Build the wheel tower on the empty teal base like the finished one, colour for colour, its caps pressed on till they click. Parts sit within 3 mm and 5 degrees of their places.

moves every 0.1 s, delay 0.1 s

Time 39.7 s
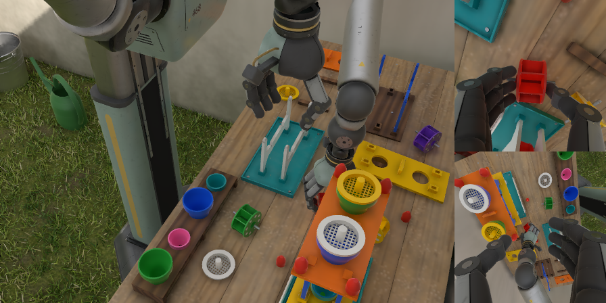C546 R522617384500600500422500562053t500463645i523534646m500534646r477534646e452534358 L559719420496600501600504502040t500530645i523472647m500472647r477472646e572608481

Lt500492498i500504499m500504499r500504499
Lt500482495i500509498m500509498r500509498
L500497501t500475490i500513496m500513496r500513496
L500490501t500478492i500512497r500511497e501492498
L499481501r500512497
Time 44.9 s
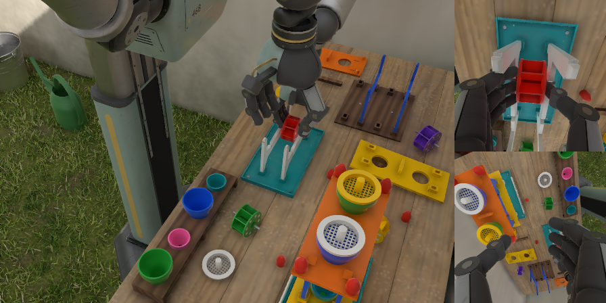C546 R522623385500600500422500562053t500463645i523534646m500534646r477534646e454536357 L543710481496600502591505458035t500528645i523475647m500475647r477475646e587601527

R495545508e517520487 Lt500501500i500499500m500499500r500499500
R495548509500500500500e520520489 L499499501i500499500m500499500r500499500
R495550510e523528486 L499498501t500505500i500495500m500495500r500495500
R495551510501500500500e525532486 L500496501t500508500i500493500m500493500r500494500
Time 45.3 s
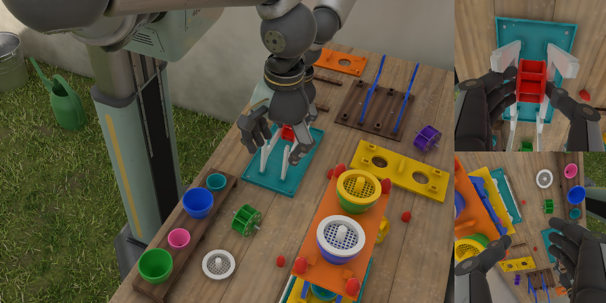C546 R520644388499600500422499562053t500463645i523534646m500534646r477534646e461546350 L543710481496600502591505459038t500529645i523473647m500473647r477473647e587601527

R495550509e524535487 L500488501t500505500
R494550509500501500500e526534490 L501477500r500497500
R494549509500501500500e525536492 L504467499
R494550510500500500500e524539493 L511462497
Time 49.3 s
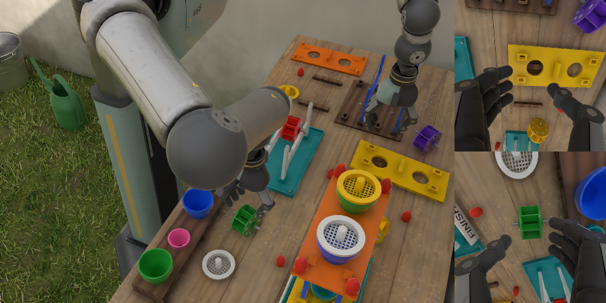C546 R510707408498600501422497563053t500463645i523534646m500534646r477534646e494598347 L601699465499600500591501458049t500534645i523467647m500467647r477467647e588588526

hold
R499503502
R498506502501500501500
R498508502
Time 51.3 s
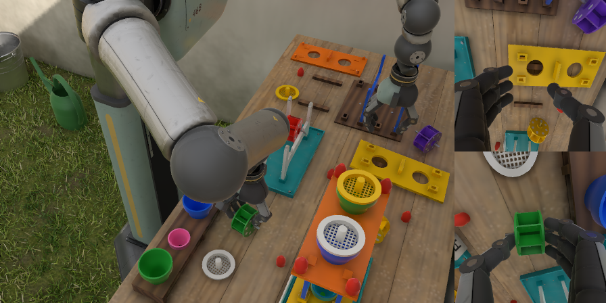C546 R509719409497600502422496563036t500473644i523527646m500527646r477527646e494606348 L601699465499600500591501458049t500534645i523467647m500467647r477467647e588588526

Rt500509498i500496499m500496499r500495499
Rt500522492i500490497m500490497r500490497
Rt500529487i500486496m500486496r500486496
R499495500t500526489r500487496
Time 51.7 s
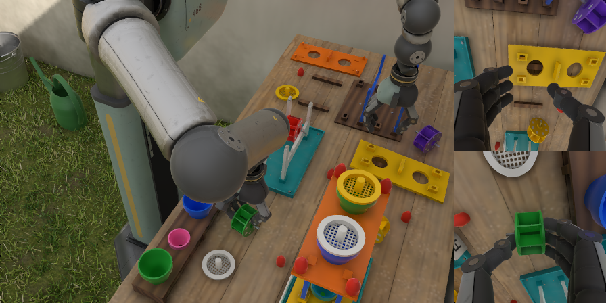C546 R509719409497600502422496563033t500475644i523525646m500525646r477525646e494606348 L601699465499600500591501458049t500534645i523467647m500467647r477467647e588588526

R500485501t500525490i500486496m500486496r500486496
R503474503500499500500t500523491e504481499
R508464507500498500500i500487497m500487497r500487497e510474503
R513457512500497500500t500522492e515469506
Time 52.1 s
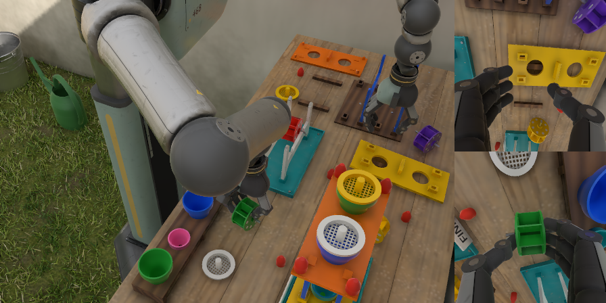C546 R510711409497600502422496562032t500476644i523525646m500525646r477525646e494602348 L601699465499600500591501458049t500534645i523467647m500467647r477467647e588588526

R518454516500496500500
R522453519500496500500t500521493
R524453521500496500500
R525453521500496500500t500520493i500489497m500489497r500489497
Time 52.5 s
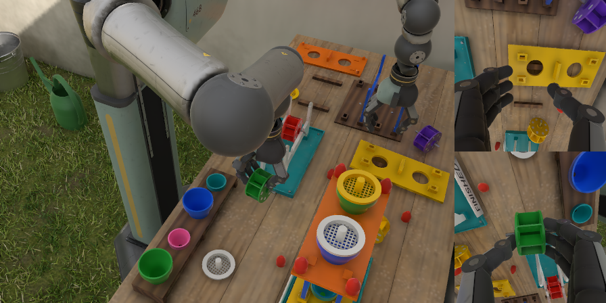C546 R519691416497600502418496557032t500475644i523525646m500525646r477525646e501589352 L601699465499600500591501458049t500534645i523467647m500467647r477467647e588588526

R523455522500497500500t500520493i500490497r500490497
R523460527500497500500t500519494m500490498e519468524
R523467535500496500500t500518494i500491498m500491498e524463535
R518482543500496500500r500491498e529474541
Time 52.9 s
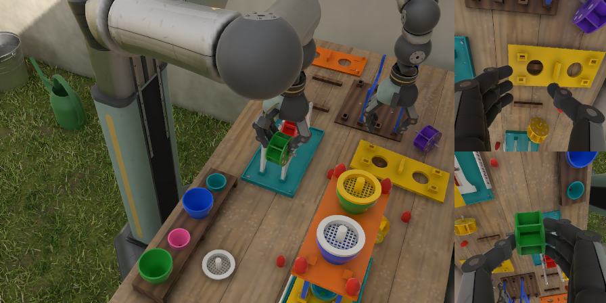C546 R529672427497600501415497553033t500475644i523525646m500525646r477525646e509574361 L601699465499600500591501458049t500534645i523467647m500467647r477467647e588588526

R511501549500496500500e534497543
R505517551501496500500t500517495e535513544
R501527547501496500500
R499534542500496500500t500516495i500491498m500491498
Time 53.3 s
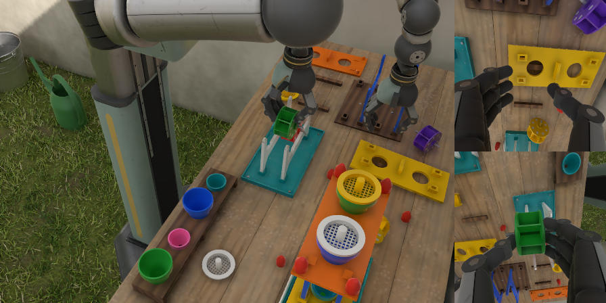C546 R534675448496600501412496548033t500475644i523525646m500525646r477525646e523570380 L601699465499600500591501458049t500534645i523467647m500467647r477467647e588588526

R498540532500497499500i500492498m500492498r500492498
R498543521501497499500t500515495e514540520
R499542508
R498537500
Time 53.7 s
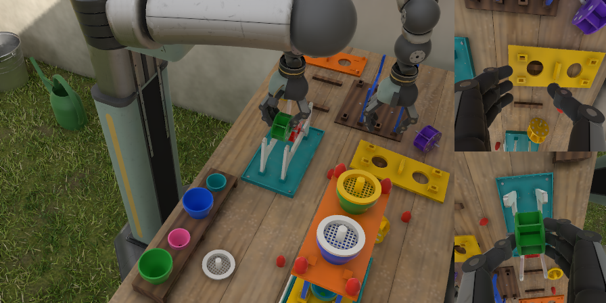C546 R534691460496600501410496544033t500475644i523525646m500525646r477525646e533584396 L601699465499600500591501458049t500534645i523467647m500467647r477467647e588588526

R498531499t500514495
R499521500
R499508500
hold
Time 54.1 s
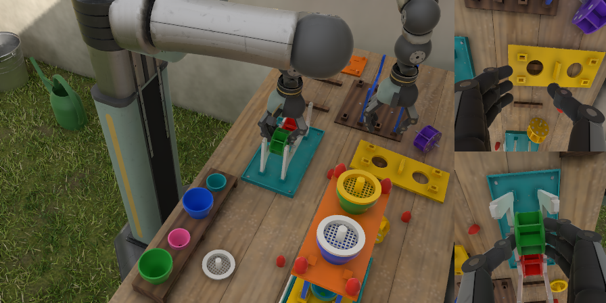C546 R533705461496600501410496543033t500475644i523525646m500525646r477525646e534595398 L601699465499600500591501458049t500534645i523467647m500467647r477467647e588588526

R499499499
hold
R499500498
R499502498
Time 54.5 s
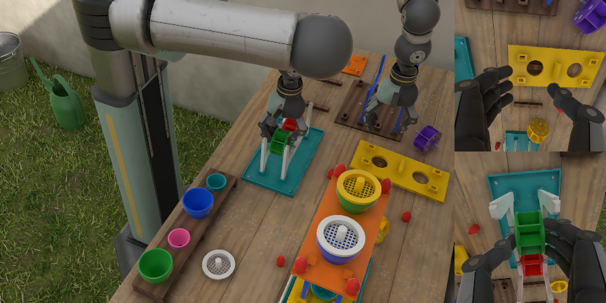C546 R534705460496600501410496543033t500475644i523525646m500525646r477525646e534595397 L601699465499600500591501458049t500534645i523467647m500467647r477467647e588588526

R499503497
R500503497500500501500
R499504498
R499504500
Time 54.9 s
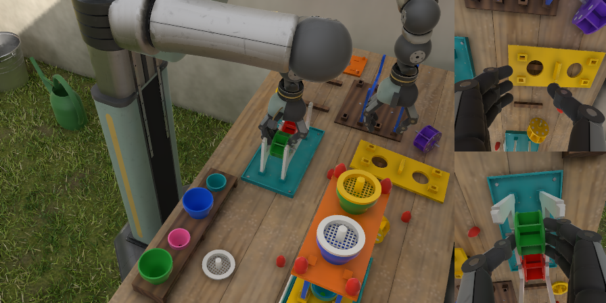C546 R534707459495600501410495543033t500475644i523525646m500525646r477525646e534596397 L601699465499600500591501458049t500534645i523467647m500467647r477467647e588588526

R499504500
R499504500
R498504500
R498504499
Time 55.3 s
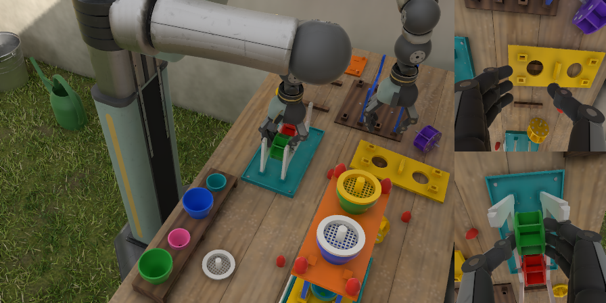C546 R534709460495600501410495543033t500475644i523525646m500525646r477525646e534598397 L601699465499600500591501458049t500534645i523467647m500467647r477467647e588588526

R499504499
hold
R499500500
Rt500516495
hold
Rt500514496i500493498m500493498r500493498 Lt500499500i500501500m500501500r500501500
Rt500506498i500497499m500497499r500497499 L505502495501500501500t500496500i500505500m500505500r500505500
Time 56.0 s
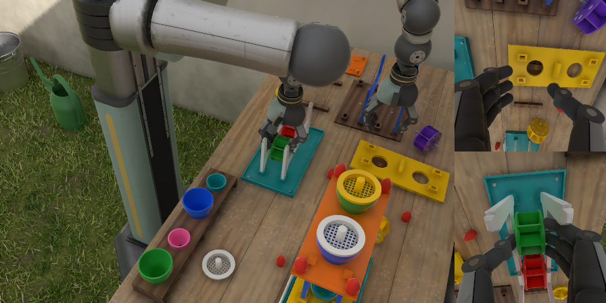C546 R534710459495600501410495543033t500475644i523525646m500525646r477525646e534599397 L601699465499600500591501458049t500534645i523467647m500467647r477467647e588588526

Rt500499500i500501500m500501500r500501500 L513506489502500503500t500492500i500508500m500508500r500508500
L521509482502500504500t500489500i500511500m500511500r500510500
Rt500499500i500501500 L526512478503500505500t500497500i500501500m500501500r500501500
Ri500501500m500501500r500501500 L524517480503500505500t500489497i500506499m500506499r500506499
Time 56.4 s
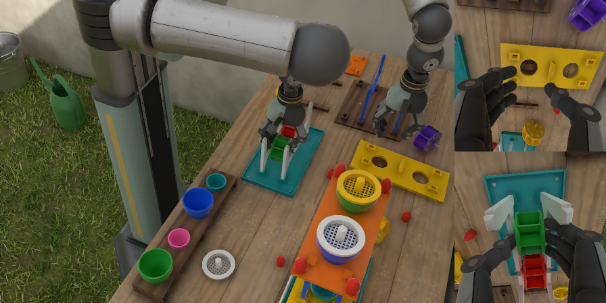C546 R534710460495600501410495543036t500473644i523527646m500527646r477527646e534599397 L607702461495600502590506458036t500528645i523474647m500474647r477474647e587591518

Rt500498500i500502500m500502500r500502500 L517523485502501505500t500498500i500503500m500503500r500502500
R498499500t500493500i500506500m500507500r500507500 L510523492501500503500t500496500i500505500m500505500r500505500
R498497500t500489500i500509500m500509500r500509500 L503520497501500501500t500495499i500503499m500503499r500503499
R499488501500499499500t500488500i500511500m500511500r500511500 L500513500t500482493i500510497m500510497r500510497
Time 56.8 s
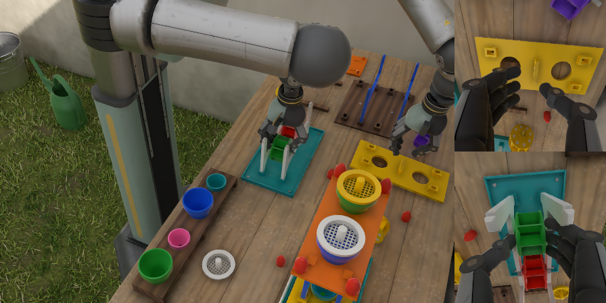C546 R534710459495600501410495543041t500471644i523529646m500529647r477529647e534599397 L615711454487599506589514458026t500522644i523479647m500479647r477478646e582601500

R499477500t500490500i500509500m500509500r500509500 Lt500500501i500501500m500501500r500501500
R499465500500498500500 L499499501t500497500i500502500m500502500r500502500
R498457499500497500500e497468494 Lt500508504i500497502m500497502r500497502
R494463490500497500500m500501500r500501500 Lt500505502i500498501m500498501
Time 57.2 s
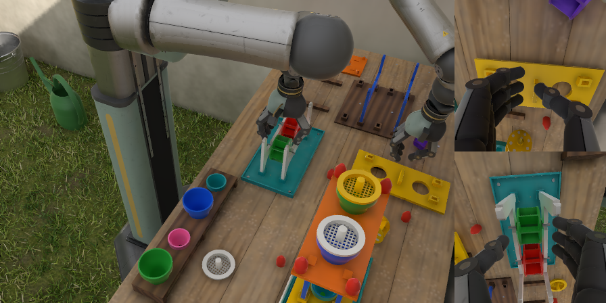C546 R534703459496600501409496542062t500460644i523539646m500540647r477540647e533593396 L616715454487599506589515457014t500515642i523483645m500483645r477483645e581604497

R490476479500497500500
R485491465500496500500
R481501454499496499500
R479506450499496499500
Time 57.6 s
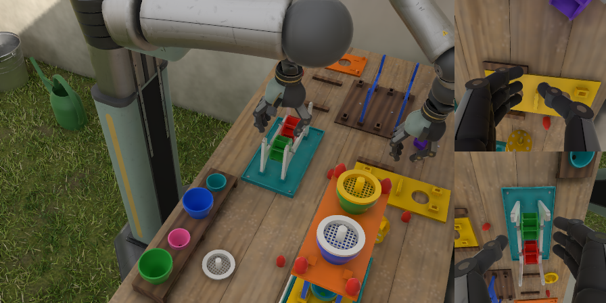C546 R530690451496600501407496536065t500458644i523541646m500541646r477541646e529583386 L616715454487599506589515457021t500520645i523481647m500481647r477481647e581604497

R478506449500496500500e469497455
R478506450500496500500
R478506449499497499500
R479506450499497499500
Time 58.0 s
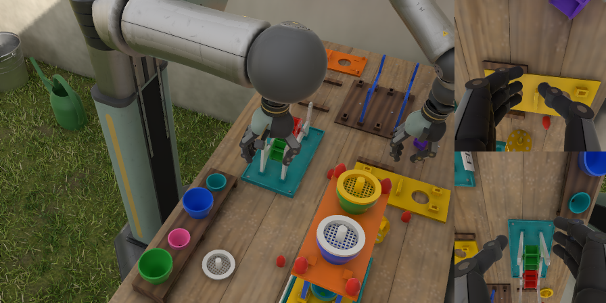C546 R523692431497600501405497531065t500458644i523541646m500541646r477541646e516582366 L616715454487599506589515457021t500520645i523481647m500481647r477481647e581604498

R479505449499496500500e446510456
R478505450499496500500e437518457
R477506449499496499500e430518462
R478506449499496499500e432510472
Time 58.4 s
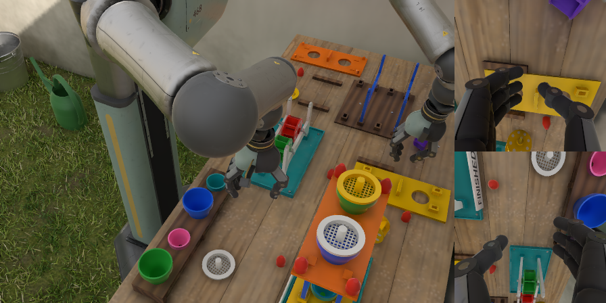C546 R513695406498600500403498525065t500458644i523541646m500541646r477541646e492587346 L616715454487599506589515457021t500520645i523481647m500481647r477481647e581604498

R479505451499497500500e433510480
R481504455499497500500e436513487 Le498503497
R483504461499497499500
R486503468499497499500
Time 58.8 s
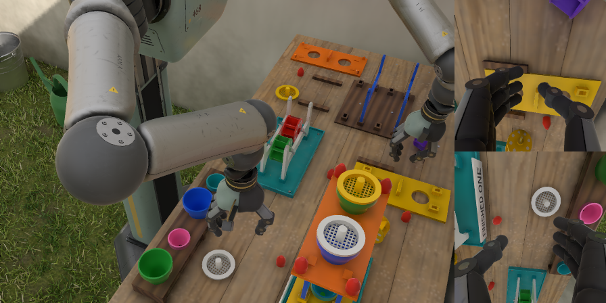C546 R504698384499600500402499520065t500458644i523541646m500541646r477541647e462592336 L615715454487599506589515457021t500520645i523481647m500481647r477481647e581604498

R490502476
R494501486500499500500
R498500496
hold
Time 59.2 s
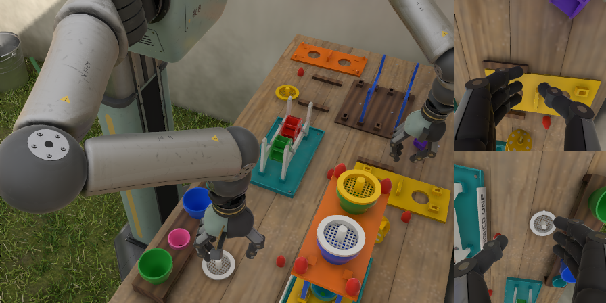C546 R500699373500600500402500517065t500458644i523541646m500541646r477541646e447594335 L615715454487599506589514457021t500520645i523481647m500481647r477481647e581604497

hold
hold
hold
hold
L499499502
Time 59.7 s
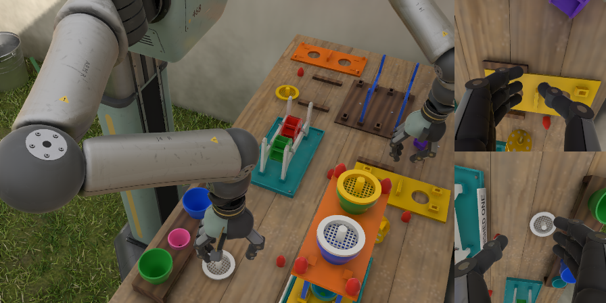C546 R500700373500600500401500517065t500458644i523541646m500541646r477541646e447594335 L615715454487599506589515457021t500520645i523481647m500481647r477481647e581604497

hold
hold
L497498494499499499500
L494496486499499498500
L491495479498499497500
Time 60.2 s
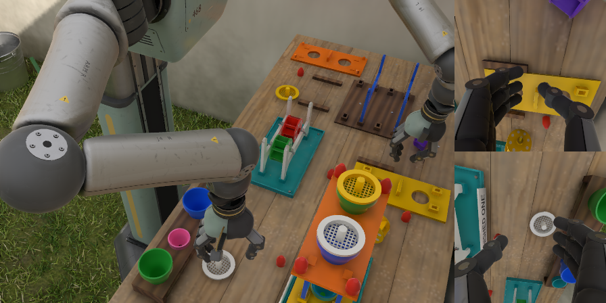C546 R500700373500600500401500517065t500458644i523541646m500541646r477541647e447594335 L615715454487599506589514458021t500520645i523481647m500481647r477481647e581604497

L490496475498499497500
L491499475498499497500
L493503479498498497500
L495509488
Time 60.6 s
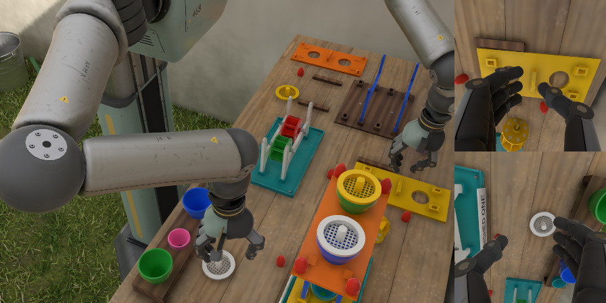C546 R500700373500600500402500517065t500458644i523541646m500541646r477541647e447594335 L612713443491600504591510459021t500520645i523481647m500481647r477481647e579604492

L498512498499500499500
L499508502
L500502502
hold
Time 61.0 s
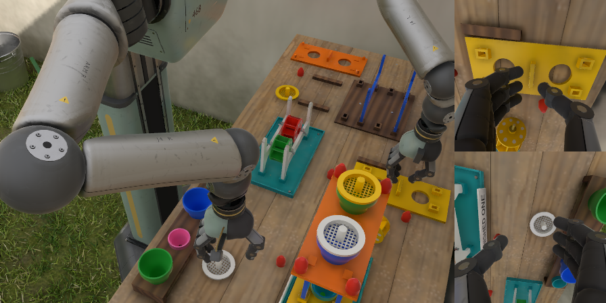C546 R500700373500600500401500517065t500458644i523541646m500541646r477541647e447594335 L611718439493600502591507460021t500520645i523481647m500481647r477481647e577608490

R499499501
L499500501
L499507502500500499500
L498514502
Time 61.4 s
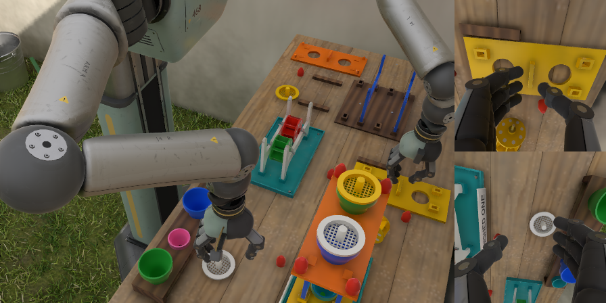C546 R500699373500600500401500517065t500458644i523541646m500541646r477541646e447594335 L611718438494600502591506460021t500520645i523481647m500481647r477481647e577608490

L498517502
L499517501
L499515502
L499510501
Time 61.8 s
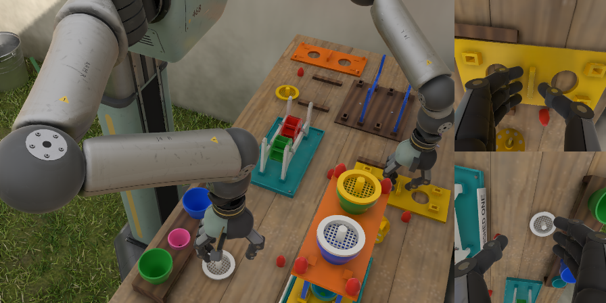C546 R500699373500600500401500517065t500458644i523541646m500541646r477541646e447594335 L611726439494600502591506460021t500520645i523481647m500481647r477481647e574613487

L499505502
hold
hold
hold
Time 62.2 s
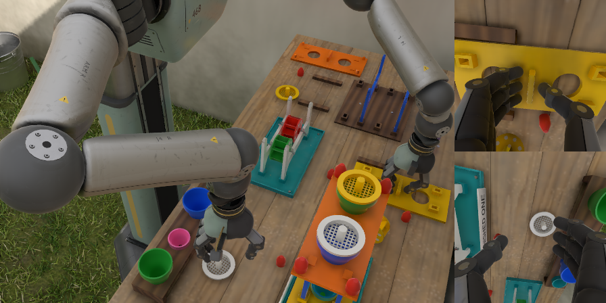C546 R500699373500600500401500517065t500458644i523541646m500541646r477541646e447594335 L611728439494600502591506460021t500520645i523481647m500481647r477481647e573616486

Lt500497500i500503500m500504500r500504500
Lt500495500i500505500m500505500r500505500
Li500505500m500505500r500505500
Lt500495500i500505500m500505500r500506500
Lt500495500i500505500m500505500r500505500
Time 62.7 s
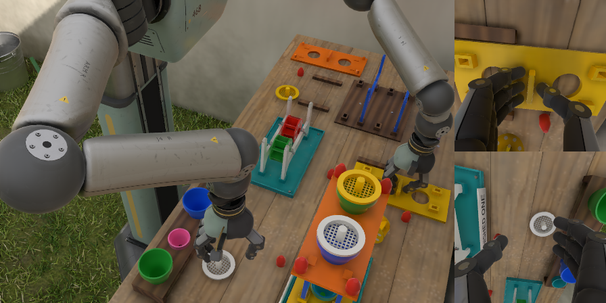C546 R500699373500600500401500517065t500458644i523541646m500541646r477541647e447594335 L611728439494600502591506460013t500517645i523485647m500485647r477485647e573616486

Lt500495500i500505500m500505500r500506500
Lt500495500i500505500m500505500r500506500
Lt500501500i500505500m500503500r500501500
Lt500494497i500503498m500504498r500504498
